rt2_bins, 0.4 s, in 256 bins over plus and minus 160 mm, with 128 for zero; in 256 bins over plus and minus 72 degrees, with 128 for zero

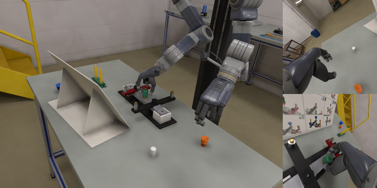R 379 -3 85, 0 0 -100, 48 -88 0, 36, tips 15 21 124, 24 73 126, 7 72 125, -10 40 61, -21 39 55. L 421 399 195, 0 0 -100, -97 -24 0, 44, tips 15 -17 124, 23 -76 126, 6 -76 125, -10 -40 66, -21 -39 59. Base. Camera 962 791 635, -50 -71 -50, -83 55 5

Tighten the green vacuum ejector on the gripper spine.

0 127 127 127 128 129 215 157 128 128 128 128 128 128 128 128 128 128 128 130 129 128 129 128 128 128 128 128 128 137 128 128 128 128 128 128 128 128 128 128 128 128 128 128 128 128 128 128
